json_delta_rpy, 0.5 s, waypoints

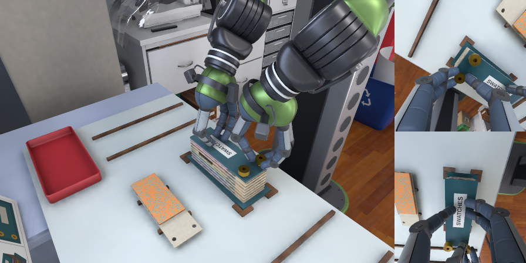R 461 117 94, 0 0 -100, -98 -18 0, 15, tips 0 -16 144, 12 16 146, -12 16 146. L 439 221 99, -1 0 -100, 52 -85 0, 10, tips 0 16 145, 12 -11 146, -12 -12 146. Base. Camera 748 465 446, -46 -66 -60, -81 59 -3

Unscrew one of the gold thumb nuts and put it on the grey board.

{"right": {"position": {"x": -0.7, "y": -0.9, "z": -3.0}, "rotation": {"roll": -0.1, "pitch": 0.1, "yaw": 0.0}, "grip": 0.15, "thumb": {"thumb_x": 0.0, "thumb_y": -1.3, "thumb_z": -0.1}, "index": {"index_x": 0.0, "index_y": 1.4, "index_z": 0.5}, "middle": {"middle_x": 0.0, "middle_y": 1.1, "middle_z": 0.4}}, "left": {"position": {"x": -0.2, "y": -0.3, "z": 1.3}, "rotation": {"roll": -0.2, "pitch": -0.8, "yaw": 33.7}, "grip": 0.00, "thumb": {"thumb_x": 0.0, "thumb_y": -7.6, "thumb_z": -2.7}, "index": {"index_x": 0.0, "index_y": 7.0, "index_z": -3.0}, "middle": {"middle_x": 0.0, "middle_y": 5.6, "middle_z": -1.8}}, "base": {"forward": 0.1, "left": -0.1, "turn_left": 0.0}}
